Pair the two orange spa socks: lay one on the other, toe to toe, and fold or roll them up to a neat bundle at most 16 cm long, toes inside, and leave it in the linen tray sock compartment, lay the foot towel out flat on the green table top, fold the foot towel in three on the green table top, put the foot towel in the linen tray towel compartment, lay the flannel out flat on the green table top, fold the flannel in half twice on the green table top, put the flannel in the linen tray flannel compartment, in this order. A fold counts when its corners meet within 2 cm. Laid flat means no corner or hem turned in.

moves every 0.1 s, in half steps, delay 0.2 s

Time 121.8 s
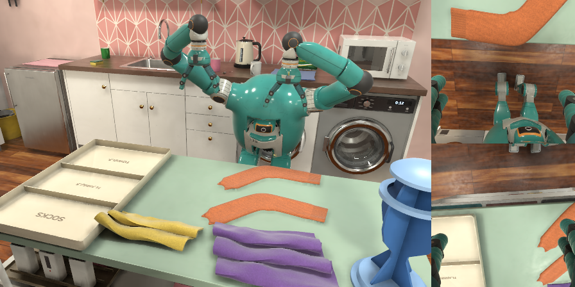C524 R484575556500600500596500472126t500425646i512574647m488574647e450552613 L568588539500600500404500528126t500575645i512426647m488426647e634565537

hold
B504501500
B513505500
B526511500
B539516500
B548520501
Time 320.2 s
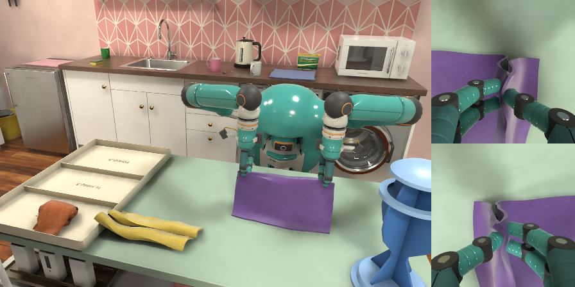C524 R524617464499600499524501597001t500492643i512511646m488509645e481574522 L583618450500600498476498403001t500508642i512490645m488490644e648574481

R513500555495500502500 L513498555495500502500t500481490
R513512555495500502500 L515512552495500502500
R514522554495500502500 L517522553495500502500
R513530551496500500500 L515530552496500503500
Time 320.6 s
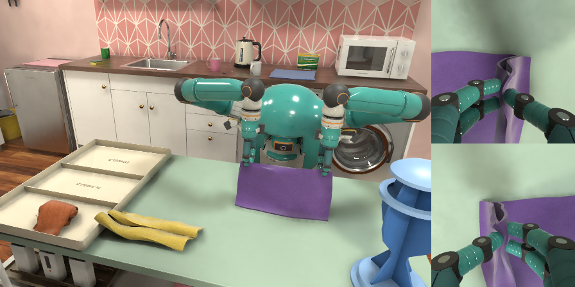C524 R527616476498600494524507597001t500492643i512511646m488509645e474571528 L585616462498600493476493403001t500508643i512490645m488490644e656572484

R514534549494500499500e480500519 L515534552495500502500e531500513
R513534546495500502500 L512534548495500502500
R512532544495500502500 L509530545495502502500
R511530537496500500500 L508530537496500503500
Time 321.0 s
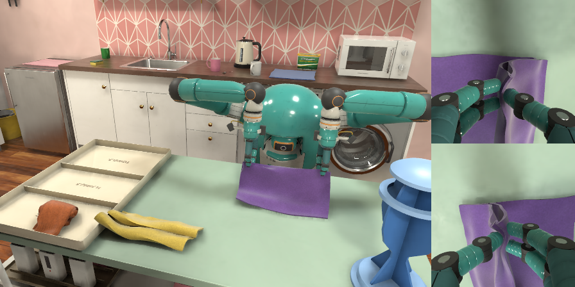C524 R530623487497599489524512596001t500491643i512511646m488509645e469572533 L588623473497599488476488404001t500508643i512490645m488490644e663572487

R510526529496500500500 L507526530497500501500i500517492
R507522526497500501500 L507522526497500501500
R505520522 L505520522497500501500
R504516520499500502500 L505518518
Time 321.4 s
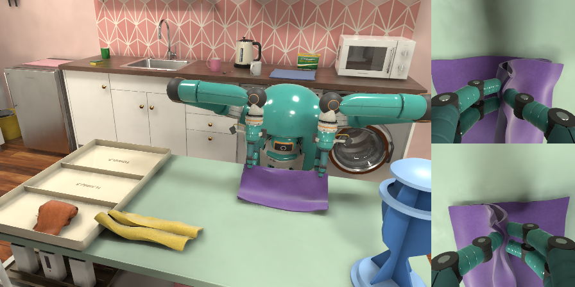C524 R532629495496599485524516596001t500491643i512511646m488509645e467573535 L590629481496599485476484404001t500508643i512490645m488490644e667573488

R502512514 L504514511
L502506505500500500500
hold
R500500500498500499500
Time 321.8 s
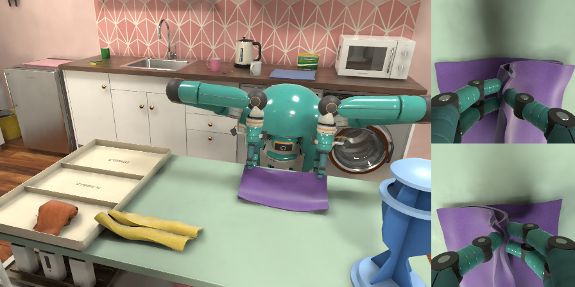C524 R533632498495599484524517596001t500491643i512511646m488509645e466573535 L591632484495599484476483404001t500508643i512490645m488490644e668574488

hold
hold
hold
hold
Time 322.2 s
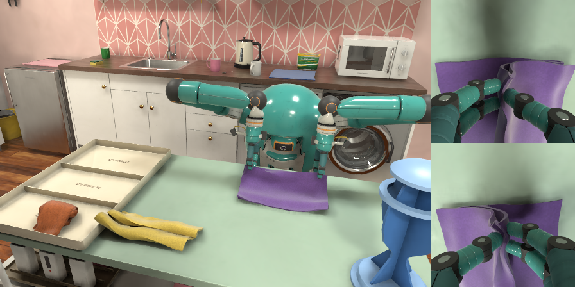C524 R533632498495599483524517595001t500491643i512511646m488509645e466573535 L591632484495599484476483404001t500508643i512490645m488490644e668574488

R500502504 L502502505
R501506507 L504504511
R503510512502498501500 L505508518
R503512517 L505510522502498501500
R501512521503498499500 L505512527
R501514521503498499500 L504514529503498499500m500516493
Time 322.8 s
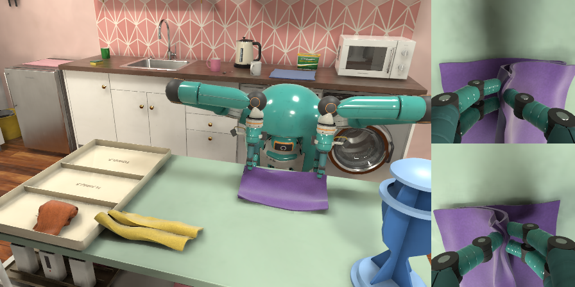C524 R533633500495599484524517596001t500491643i512511646m488509645e466574535 L591633487495599484476483404001t500508643i512490645m488490644e668574488

R503516521503498499500 L505516527503498499500
R504516520503498499500 L507516528503498499500
R504516520503498499500 L507516528503498499500e499496502
R504516520503498499500e499498502 L505516527504498500500
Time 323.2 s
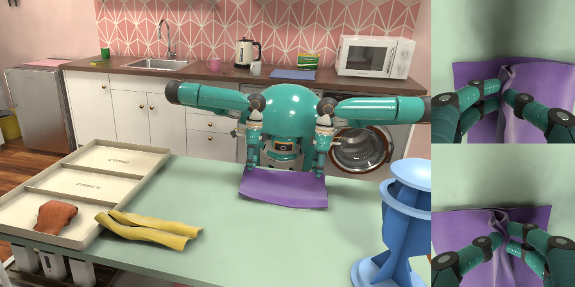C524 R533636504496599486522515596001t500491643i512511646m488509645e465575536 L592636492496599485478485404001t500508643i512490645m488491645e668575488

R503514521504498500500 L504514524504498500500
R502512519 L504514524503498499500
R502514514 L502512519
R500508509500498500500 L501508512
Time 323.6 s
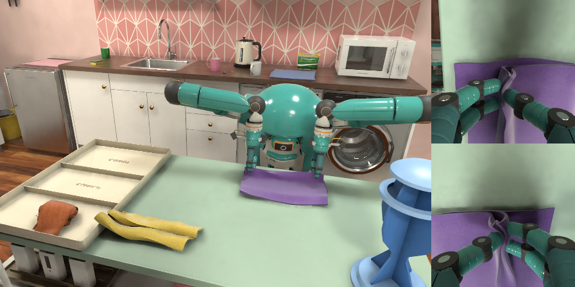C524 R534639509496599488521513597001t500491643i512511646m488509645e464575536 L593640498496599487479487403001t500508643i512490645m488491645e668574488

R500504504
L501502503502498501500
L500500500
L500500500500500500500
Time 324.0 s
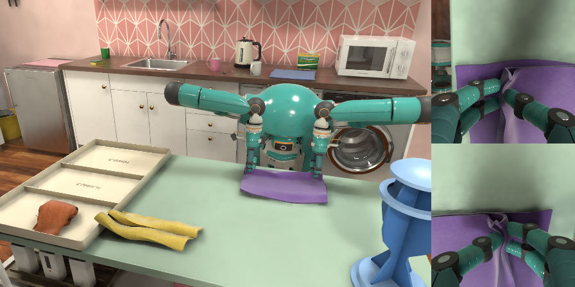C524 R534641511496599488520512597001t500491643i512511646m488509645e464576536 L594641501496599488479487403001t500508643i512490645m488491645e667575487

L500500500
hold
hold
R500494496 L498494495
R497488492 L496488489
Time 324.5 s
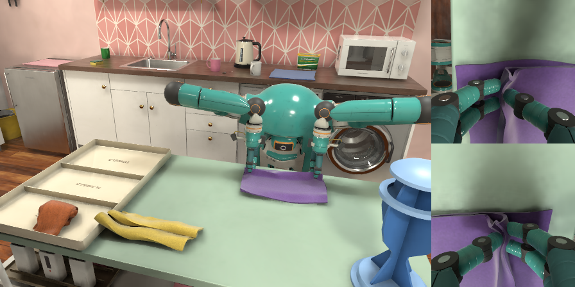C524 R534641511496599488520512597001t500491643i512511646m488509645e464576536 L594641501496599488480488403001t500508643i512490645m488491645e667575487

R498482486503502499500 L494482484
R496476480 L494476479501502498500
R496470476 L493468472
R496466471500502500500 L493462465502502501500
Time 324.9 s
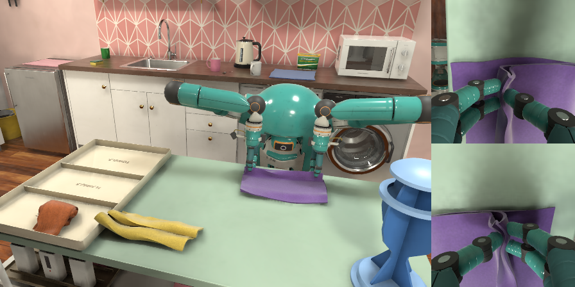C524 R534638509497599489521511597001t500491643i512511646m488509645e464575536 L593639499497599488480488403001t500508643i512490645m488491645e667574488

R494462466503502499500 L492460461
R492460463503502499500 L492458458503502499500
R492458463 L490456457
R491456464500502500500 L490454457501502498500
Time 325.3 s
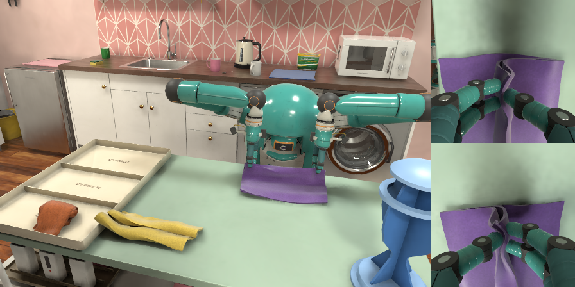C524 R533631502497600491522510597001t500492643i512511646m488509645e465573536 L591630491496599490478489403001t500508643i512490645m488491645e668573489

R491454464503504499500 L491454460501502498500
R493454465 L489452459503502499500
R492454463m500483492e515482496 L490452457
R490454462500502500500 L490454457501502498500e480484499
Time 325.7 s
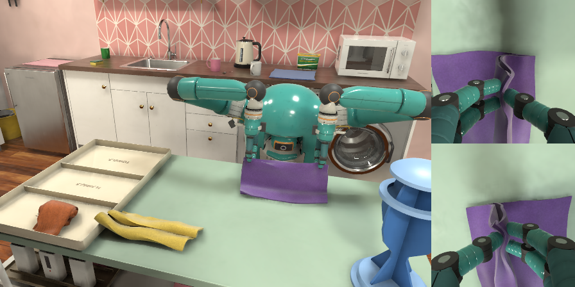C524 R531621494498600492524508597001t500492643i512511646m488509645e467571535 L589620482498600492477491403001t500508643i512490645m488491645e665571488

R488456461503504499500 L490456457501502498500
R488460461 L489460454500502500500
R489462459 L488466452502502501500
R489464459500502500500 L485468453503502499500
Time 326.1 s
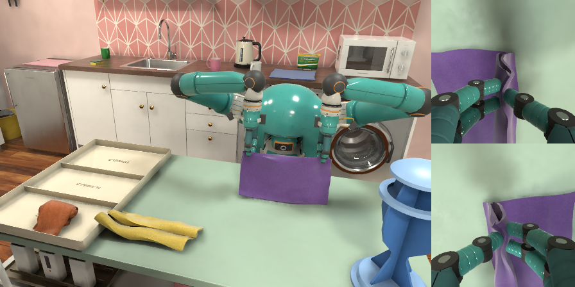C524 R529611486498600494525506597001t500492643i512511646m488509645e471568534 L587610472498600493475493403001t500508643i512490645m488491645e661568488

R487468458503504499500 L484468450501502498500
R484470455 L483472447
R487474454500502500500 L485476448500502500500
R491478455500502500500 L488480452501504498500
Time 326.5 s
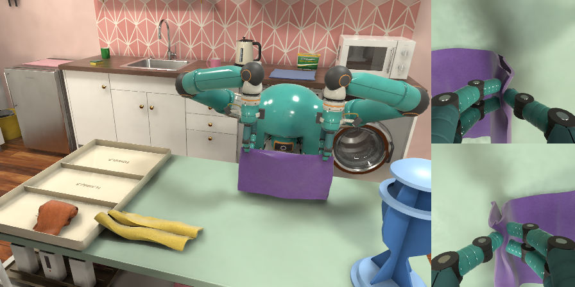C524 R526604477499600496527504596001t500492643i512511646m488509646e475566531 L584603462498600495473495404001t500508643i512490645m488491645e654567486

R490482462 L489484459
R491486469500502500500 L490490466500500500500
R493492479 L491494473500500500500
R495496487 L494496481
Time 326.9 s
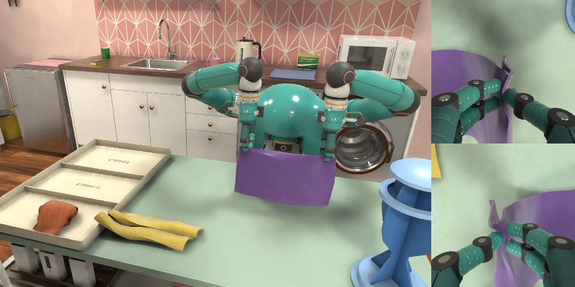C524 R524599468499600496528504596001t500492643i512511646m488509646e482566527 L582599452499600496472496404001t500508643i512490645m488491645e646567484

R496498494
R499498497
L500500500
hold
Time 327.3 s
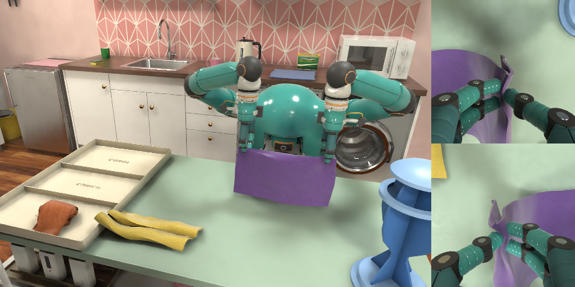C524 R523598465499600496528504596001t500492643i512511646m488509646e484565525 L580599449499600496472496404001t500508643i512490645m488491645e642567484

hold
hold
hold
hold
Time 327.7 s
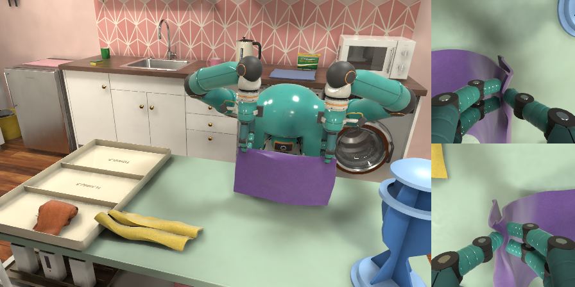C524 R523598465499600496528504596001t500492643i512511646m488509646e484565525 L580599448499600496472496404001t500508643i512490645m488491645e642567484

hold
hold
hold
hold
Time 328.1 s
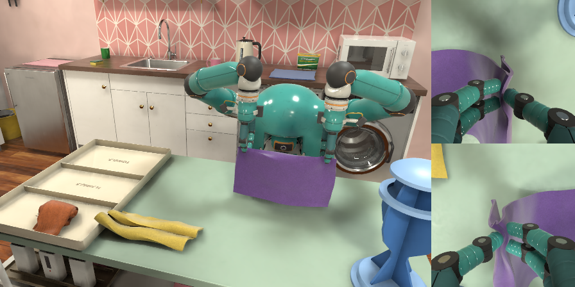C524 R523598465499600496529504596001t500492643i512511646m488509646e484565525 L580599449499600496472496404001t500508643i512490645m488491645e642567484

hold
hold
hold
hold
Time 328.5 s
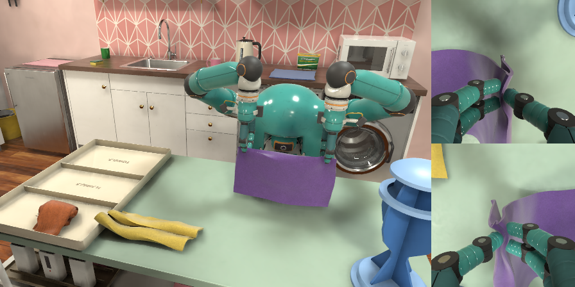C524 R523598465499600496529504596001t500492643i512511646m488509646e484565525 L580599449499600496472496404001t500508643i512490645m488491645e642567484

hold
hold
hold
hold
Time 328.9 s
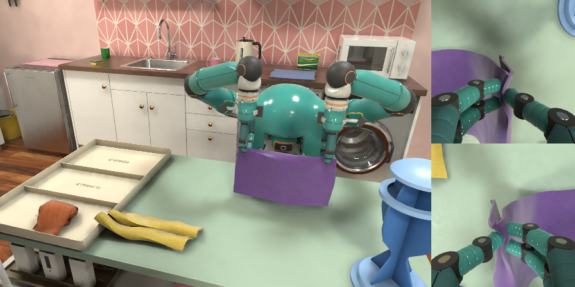C524 R523598465499600496529504596001t500492643i512511646m488509646e484565525 L580599449499600496472496404001t500508643i512490645m488491645e642567484

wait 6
R502502505 L502502505
R504504511 L504502511
R505506513 L506504516
R506508519 L508504520e520494505
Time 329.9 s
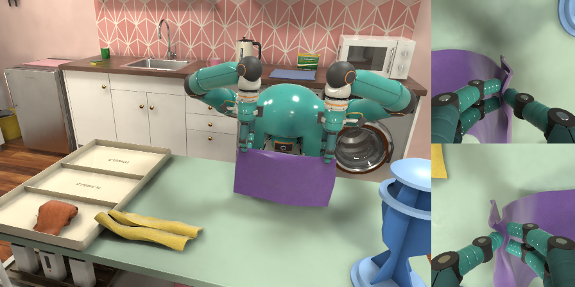C524 R523598465499600496528504596001t500492643i512511646m488509646e484565525 L581599449499600496472496404001t500508643i512490645m488491645e643567484

R509512527 L509506527
R511514532500498500500 L510506534499498502500
R510516534 L514510540
R509514536500498500500 L516512541500498500500
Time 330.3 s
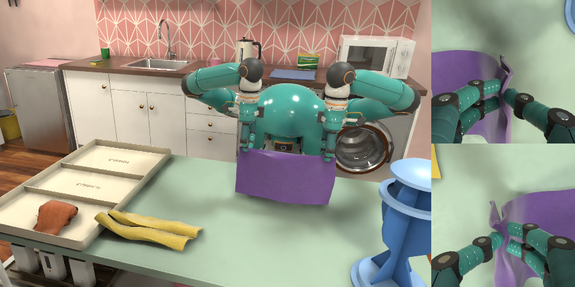C524 R525600470499600496529504596001t500492643i512511646m488509646e481566527 L582600453499600496472496404001t500508643i512490645m488491645e647566485

R509516536 L516516541
R508520533500498500500 L514518540500498500500
R509524531 L512522539
R507526530e484502514 L509526536500498500500
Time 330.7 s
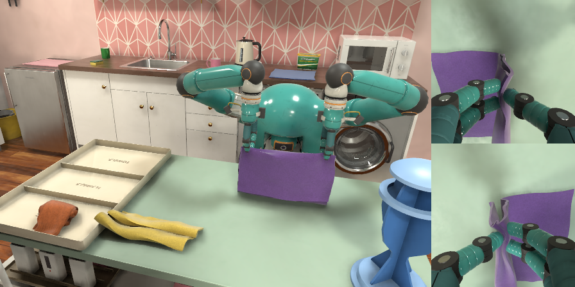C524 R527604477499600496527505596001t500492643i512511646m488509646e476566530 L585602462499600495473495404001t500508643i512490645m488491645e654567486

R507530530500498500500 L507530535
R507532530 L507534535500498500500e522504506
R509532531500498500500 L507534535
R509530531500498500500 L507534535499498502500
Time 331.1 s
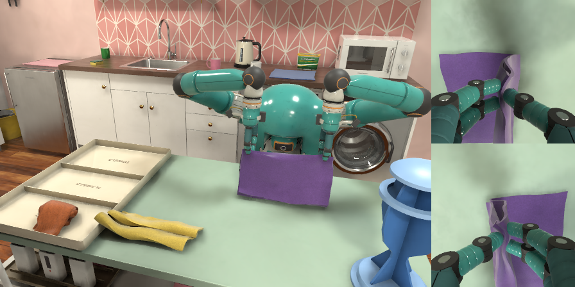C524 R529610484498600495526505597001t500492643i512511646m488509646e473567533 L587608470499600495475494403001t500508643i512490645m488491645e659568487

R507528530 L507534532
R507530530500498500500 L507532532
R507532530 L507532532500498500500
R506530529500498500500 L507532532
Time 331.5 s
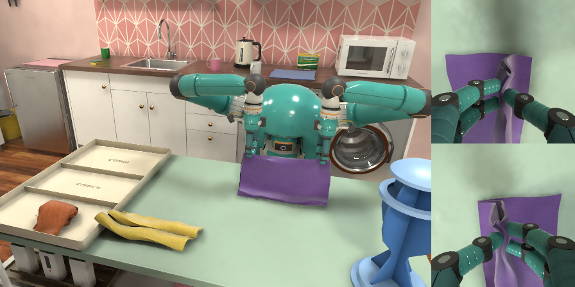C524 R530616491498600495524506597001t500492643i512511646m488509646e469569534 L589616478498600494476493403001t500508643i512490645m488491645e663570488

R506528525 L506530529500498500500
R505526522500498500500 L506528525
R504522520 L504526520
R503518517 L504520515502498501500
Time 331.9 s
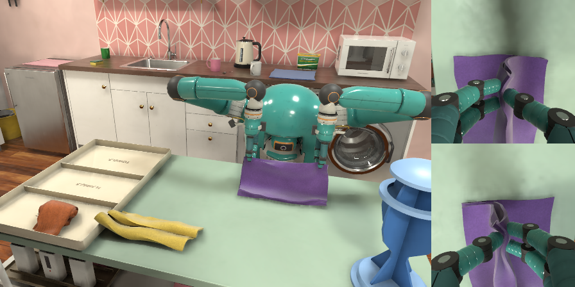C524 R532623497498600494523506597001t500492643i512511646m488509646e467571535 L590623485498600493477493403001t500508643i512490645m488491645e665571488

R501514512 L503514512
R501510507 L502510510
L502506505
R501502503
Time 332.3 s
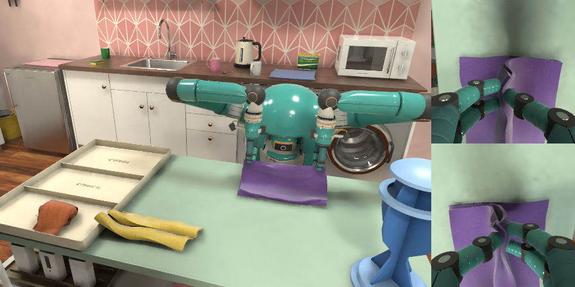C524 R532627501498600494522506597001t500492643i512511646m488509646e466573536 L591627488498600494478493403001t500508643i512490645m488491645e666573488

L500500500
R500500500
hold
hold
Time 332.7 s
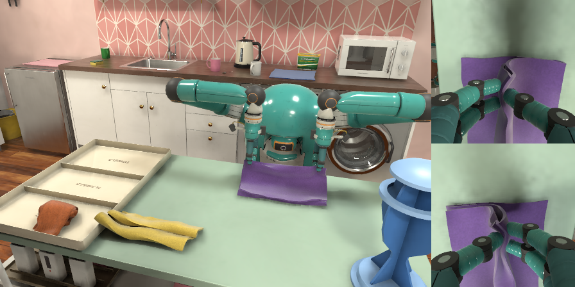C524 R532628501498600494522506597001t500492643i512511646m488509646e466573536 L591628489498600494478493403001t500508643i512490645m488491645e666573488

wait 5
R500500500497498501500
hold
R500500500500500500500
hold
hold
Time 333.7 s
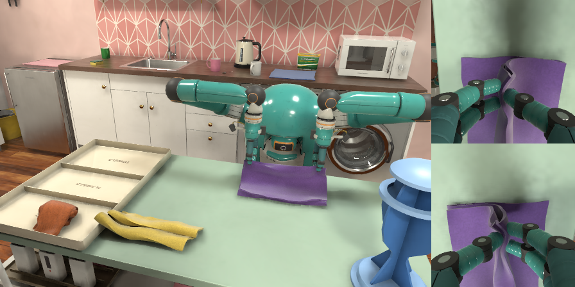C524 R532628501498600493522507597001t500492643i512511646m488509645e466573536 L591628489498600494478494403001t500508643i512490645m488491645e666573488

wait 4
R498490495 L499492493
R495480487 L498480486
R494468477 L495468478498500499500
R492458471e509482500 L493458470e491482505
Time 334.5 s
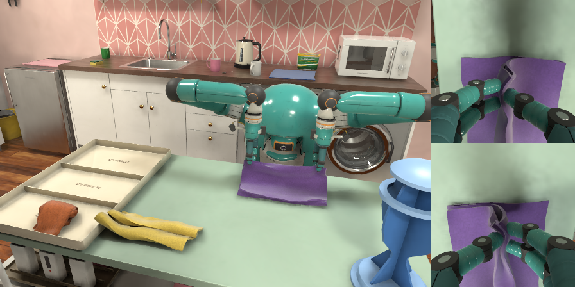C524 R532627501498600494522507597001t500492643i512511646m488509645e466573536 L591627488498600494478494403001t500508643i512490645m488491645e666573488

R489452468 L493452465
R490452466 L491450464
R491452464 L491452464
R491454464 L491454464
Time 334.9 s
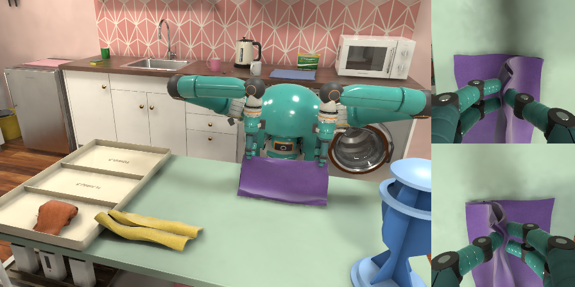C524 R530619495498600494522507597001t500492643i512511646m488509645e467570536 L589619482498600493478493403001t500508643i512490645m488491645e664570488

R492454463 L491454464
R493458463 L492458467
R494466471 L495466473
R496478480 L496478480
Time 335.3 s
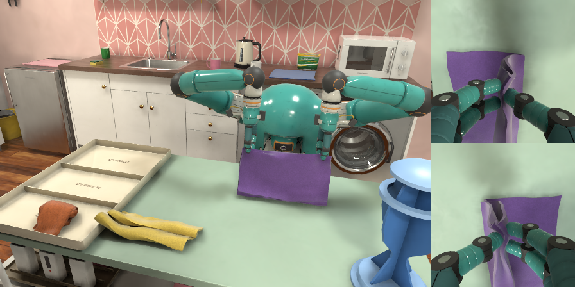C524 R529608487498600494522506597001t500492643i512511646m488509645e471567534 L587608475498600493478493403001t500508643i512490645m488491645e660567488

R502492496 L498490495
R505502509 L503500508
R506506521 L506508521
R507512528 L507512528
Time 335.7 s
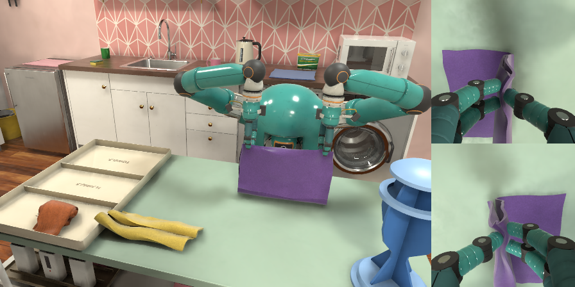C524 R528604483498600494522506597001t500492643i512511646m488509645e474566532 L587603470498600493478493403001t500508643i512490645m488491645e658566488

R507518535 L507516532
R509520536e486498515 L508520533
R507524535 L510524534e519500507
R507526532 L508526533
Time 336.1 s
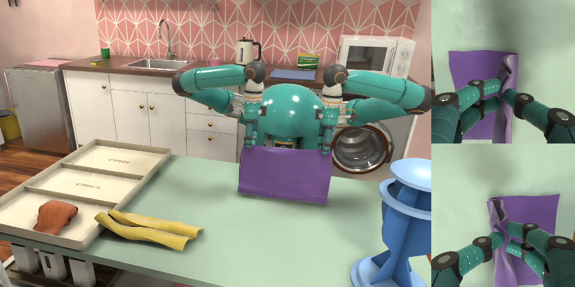C524 R530606488498600493522507597001t500492643i512511646m488509645e472566534 L588606476498600493478493403001t500508643i512490645m488491645e660567488

R505530531 L507528530
R505532531 L506532529
R507532528 L507530528
R506532523 L507532528
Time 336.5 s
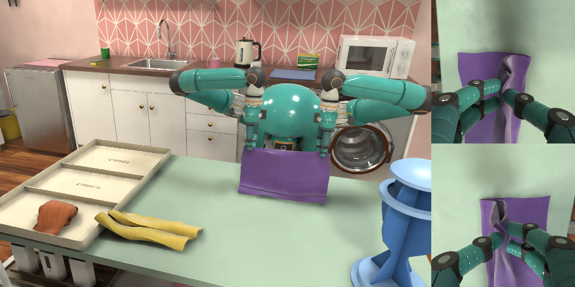C524 R531612496498600493522507597001t500492643i512511646m488509645e469567537 L590611483498600493478493403001t500508643i512490645m488491645e664567489

R506530521 L506532523
R506526519 L505528518
R504520515 L505520513
R502514510 L502514510
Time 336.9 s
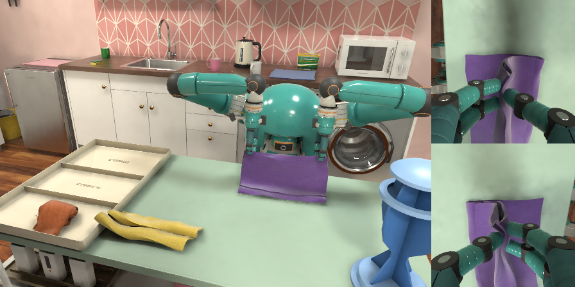C524 R532619501498600493522507597001t500492643i512511646m488509645e467569538 L591618489498600493478493403001t500508643i512490645m488491645e666569489

L500508504
hold
R500500500
hold
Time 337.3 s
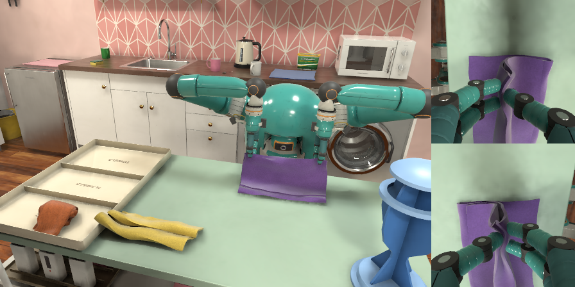C524 R533622503498600494522507597001t500492643i512511646m488509645e466570538 L591622491498600493478493403001t500508643i512490645m488491645e666570489

hold
R503506504 L501504503
R503512508 L501512507499500502500
R504520511497500501500 L504520511
R505526512 L505526513497500501500
R506532514497500501500 L505532513e505502503
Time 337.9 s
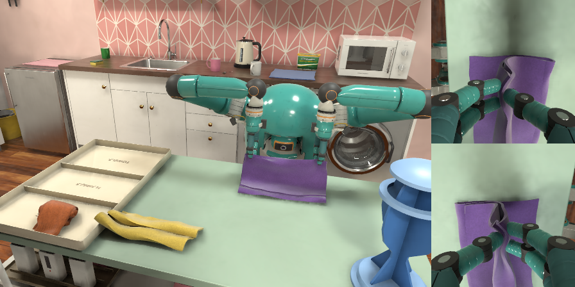C524 R533623504498600494522507597001t500492643i512511646m488509645e466570537 L591623492498600493478493403001t500508643i512490645m488491645e667570489

R506534514497500501500 L506536514497500501500
R504534515497500501500e497504501 L506534516496500503500
R503534517496500500500 L504534515496500503500
R503536517 L504534515497500501500
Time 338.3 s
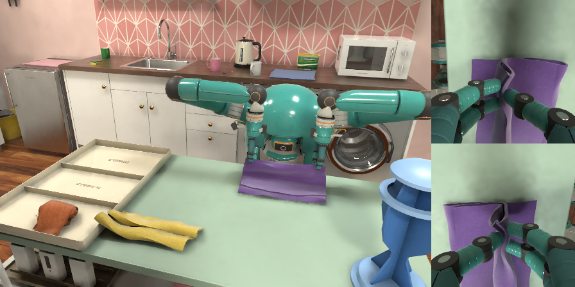C524 R534630507497600491522509597001t500492643i512511646m488509645e465572537 L593630495497600491478491403001t500508643i512490645m488491645e668572489

R502536514497500501500 L504536515497500501500
R503534512497500501500 L503534512497500501500
R503530512497500501500 L501532512497500501500
R500524509 L501524507
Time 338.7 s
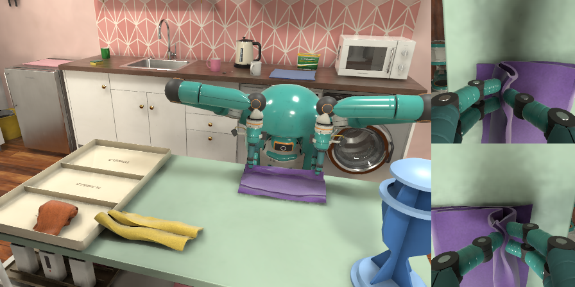C524 R535637510497599489522512597001t500492643i512511646m488509645e465574536 L593637498496599488478488403001t500508643i512490645m488491645e668574488

R500518504 L502518505498500499500
R501512503500500500500
hold
hold
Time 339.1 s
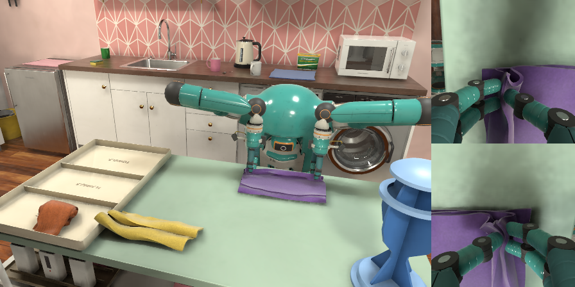C524 R535642512496599487522513597001t500492643i512511646m488509645e465576535 L594643500496599487478486403001t500508643i512490645m488491645e667576487

R498502499511500496500t500518490i500483492m500485493 L500500496510500498500t500482490i500515493m500514493
R497502496521500494500t500515492i500485494m500487494 L499500493521500494500t500484491i500514494m500513494
R496504494522500495500t500511495i500490496m500491496 L499502493521500493500t500489494i500510496m500509496
R498506495518500495500t500499500i500499499m500501500 L499502493518500495500t500501500i500500499m500499500
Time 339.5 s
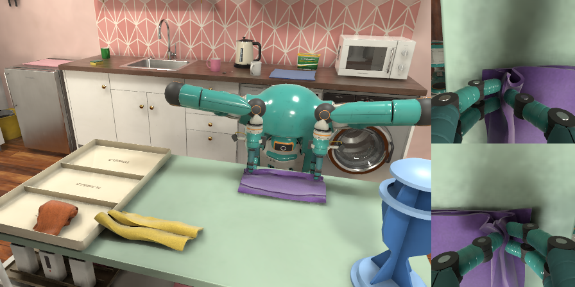C524 R535642512497599489522511597001t500492643i512511646m488509645e464577535 L594643500497599489478489403001t500508643i512490645m488491645e667576487

R498504495513500495500t500491502i500506500m500508501 L499502493512498497500t500509502i500493501m500493501
R497504496510500498500t500491502 L498502495508498497500t500510503i500492502m500492502
R497504496t500485503i500511501m500513501 L499502497t500516503i500488501m500488501
Ri500505500m500505500 L499502497498500499500i500495501m500494501
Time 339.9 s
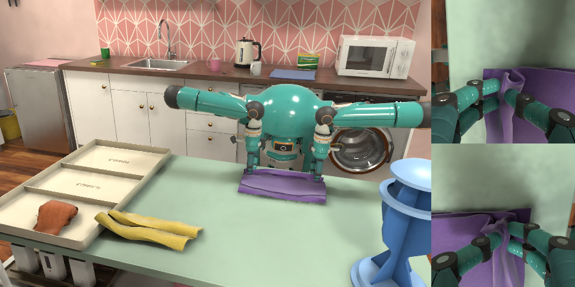C524 R535643511501600503522497597006t500489643i512513646m488512646e464579535 L593643498500600503478503402005t500510643i512488645m488488645e667578486

R498502499499500502500t500481501i500509500m500509500 Lt500519502i500492500m500491500
Rt500485501i500503500m500503500 L501502498497500501500i500497500m500497500
Rt500481500i500508500m500508500 L500502500t500518500i500492500m500492500
R499502502498500499500t500485501i500505500m500505500 L501504503i500495500m500495500
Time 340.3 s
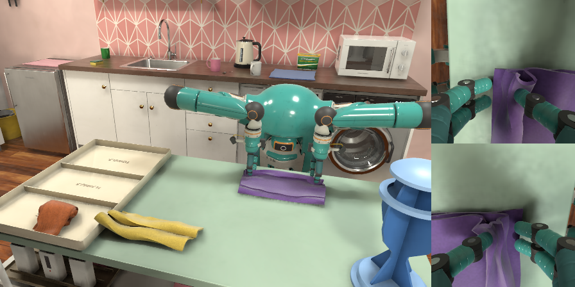C524 R535643511501600504522496597027t500478645i512522646m488522647e464579534 L593643498501600504478504402028t500523645i512478647m488478647e666578486

Rt500484500i500508500m500508500 L501504503t500515500i500492500m500492500
R501504503t500487500i500507500m500507500 L501502503t500512500i500493500m500494500
Ri500505500m500505500 L501502503500500500500t500509500i500495500
R500502500t500495501 Lt500504500
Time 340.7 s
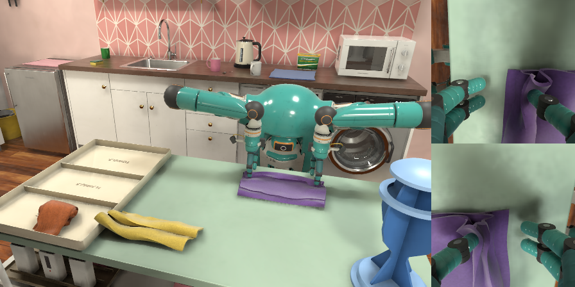C524 R535643511501600502522497598050t500462645i512529646m488529647e464579535 L593643499501600503478503402051t500538645i512471647m488470647e667578486

Rt500498501 Lt500501501
R498502499t500500501 Lt500499501
Rt500501501 Lt500497501
Rt500502501 Lt500496501
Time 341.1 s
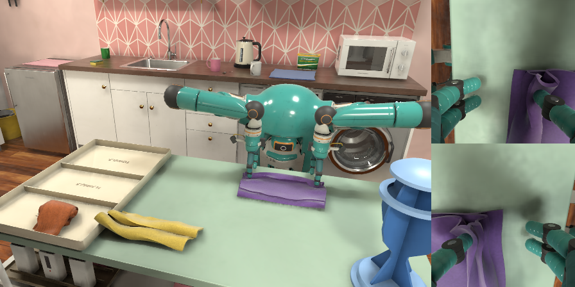C524 R535643512501600502522498598059t500457645i512534646m488534647e464579535 L594643499501600502478502402060t500543645i512466647m488466647e667578486

R500504500502500501500t500503501 Lt500495501
Rt500504501 Lt500495501
Rt500505501 Lt500494500
Rt500506501 Lt500494500
R499504502t500506500
Rt500505500 Lt500495500
